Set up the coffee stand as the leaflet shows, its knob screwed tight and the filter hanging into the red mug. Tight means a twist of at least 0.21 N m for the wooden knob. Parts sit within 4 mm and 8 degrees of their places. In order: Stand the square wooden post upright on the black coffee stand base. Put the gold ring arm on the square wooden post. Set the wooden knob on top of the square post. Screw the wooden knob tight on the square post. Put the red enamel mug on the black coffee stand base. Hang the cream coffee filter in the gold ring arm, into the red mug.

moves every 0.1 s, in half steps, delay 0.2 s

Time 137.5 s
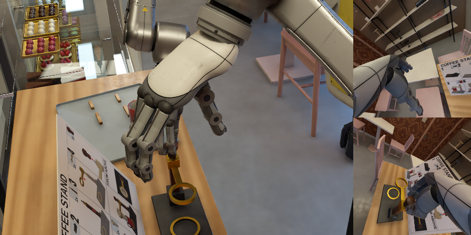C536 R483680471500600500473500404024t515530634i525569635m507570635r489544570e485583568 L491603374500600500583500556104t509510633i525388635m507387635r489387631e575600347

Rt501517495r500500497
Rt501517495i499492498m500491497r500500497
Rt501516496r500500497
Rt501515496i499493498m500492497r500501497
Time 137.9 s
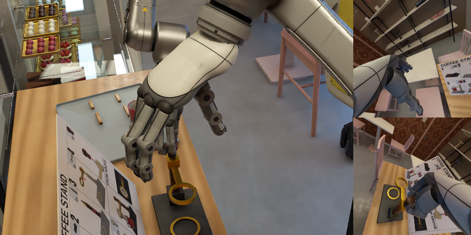C536 R483680471500600500473500404022t515531634i525569635m506569635r489544566e485583568 L491603375500600500583500556104t509510633i525388635m507387635r489387631e575600347

Rt500508498i499496499m500496499r500500499
Rt500501500i500501500m499500500r500500502
Rt500499500m500501500
Ri500501500
Ri500501500m500501500
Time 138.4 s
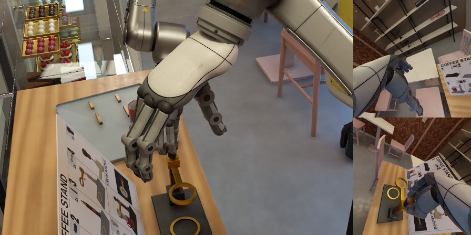C536 R483680471500600500473500404024t515529634i526569635m506569635r489544565e485583568 L491603374500600500583500556104t509510633i525388635m507387635r489387631e575600347

Rt500499500i500501500m500501500
Rt499496500i500504500m500505500
hold
Ri500504500m500504500r500500501
Rt500499500i500503500m500502500r500500503
Rr500500504
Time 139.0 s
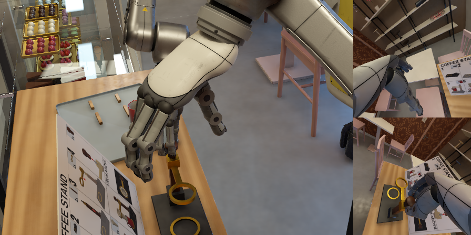C536 R483680471500600500473500404033t514525634i526574635m506575635r489544566e485583568 L491603374500600500583500556104t509510633i525388635m507387635r489387631e575600347

hold
Rr500500502
hold
Rt501503500i500497500m501497500r500500501
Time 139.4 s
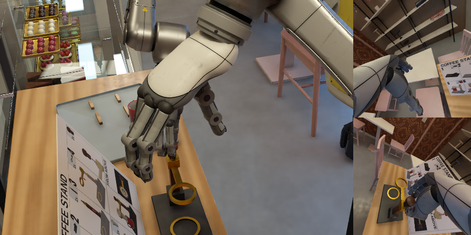C536 R483680471500600500473500404035t514525634i526576635m506576635r489544570e485583568 L491603374500600500583500556104t509510633i525388635m507387635r489387631e575600347

Rt501505500i500495500m501495500
Rm500495500
Rt501504500i500495500m500495500
Rt500499500i500501500m500499500
Rt500508498i499497499m500496498r500500499
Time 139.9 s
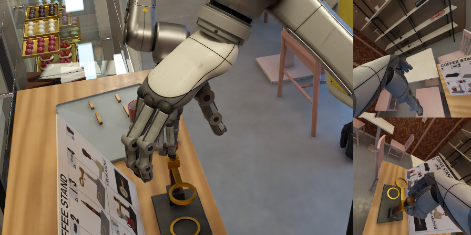C536 R483680471500600500473500404025t515529634i526570635m507570636r489544571e485583568 L491603375500600500583500556104t509510633i525388635m507387635r489387631e575600347

Rt501515496i499494498m499493497r500500497
Rt501510498i499496499m500496498
Rt500509498r500500497
Rt500511497i499496499m500495498r500500497
Rt501514496i500494498m500494497r500500497
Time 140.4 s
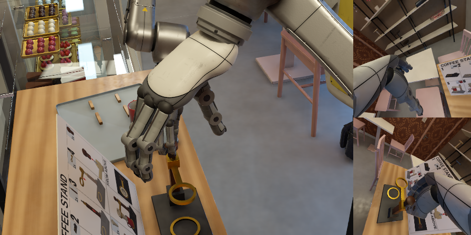C536 R483680471500600500473500404023t515531634i525570635m507570635r489544568e485583568 L491603375500600500583500556104t509510633i525388635m507387635r489387631e575600347

Rt501514496r500500497
Rt501515496i499493498m500492498r500501497
Rt500507498i499497499m500496499r500500499
Rt500499500i499500500m499500500r500500502
Ri500501500m500501500
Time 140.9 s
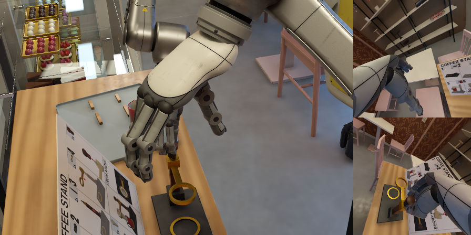C536 R483680471500600500473500404022t515531633i525569634m507569635r489544564e485583568 L491603375500600500583500556104t509510633i525388635m507387635r489387631e575600347

Ri500501500m500501500
Rt500500499i500502500m500502500
Rt500499500
Rt500497500i500503500m500504500
Rm500503500
Ri500502500m500503500r500500501
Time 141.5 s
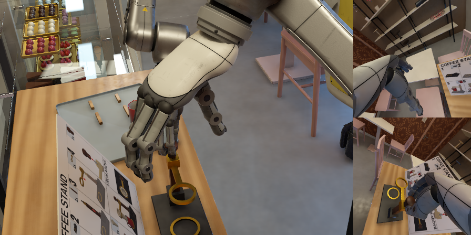C536 R483680471500600500473500404028t515528633i525572635m507572635r489544566e485583568 L491603375500600500583500556104t509510633i525388635m507387635r489387631e575600347

Ri500502500m500502500r500499503
Rt500499501i500502501r500499504
Ri500502501
Rr500500502
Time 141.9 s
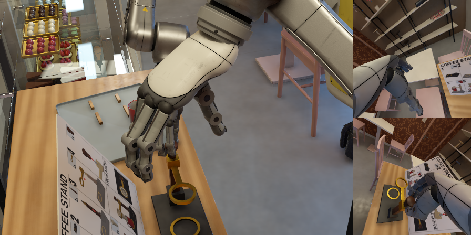C536 R483680471500600500473500404033t515526633i525575635m507576635r489543568e485583568 L491603374500600500583500556104t509510633i525388635m507387635r489387631e575600347

hold
Rt501504500i500496500m500497501r500500501
Rt501506500i500494500m500496501
Rm500495500
Rt500501500i500499500m500499500
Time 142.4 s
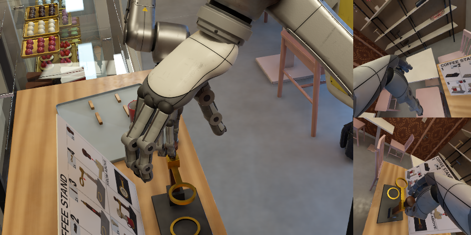C536 R483680471500600500473500404032t515527634i525574636m507575636r489543571e485583568 L491603374500600500583500556104t509510633i525388635m507387635r489387631e575600347

Rt500506498i500498499m500498498r500500499
Rt501515496i499494498m500494498r500500497
Rt502523493i499490497m500490496
Rt502522493i499490497r500500497
Rt502523493i499489497m499490497r500500497
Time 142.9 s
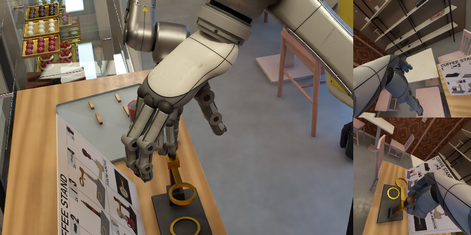C536 R483680471500600500473500404023t515531634i525570635m507570635r489543569e485583568 L491603375500600500583500556104t509510633i525388635m507387635r489387631e575600347

Rt502522493r500500497
Rt502521493r500500497
Rt501520493i498490497r500501497
Rt501518494i499492497m500493497r500501497
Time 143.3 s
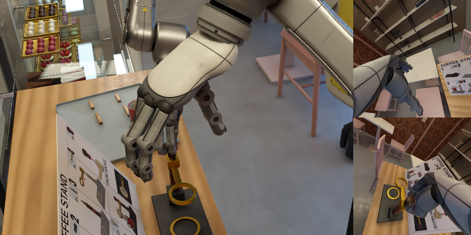C536 R483680471500600500473500404021t516532634i526569635m506569635r489543565e485583568 L491603375500600500583500556104t509510633i525388635m507387635r489387631e575600347

Rt501509498i499496499m500496499r500500499
Rt500501500i501500500m500500501r500499502
Rt500499500i500501500m500501500
hold
Ri500501500m500501499
Rt500500499i500502500m500502500
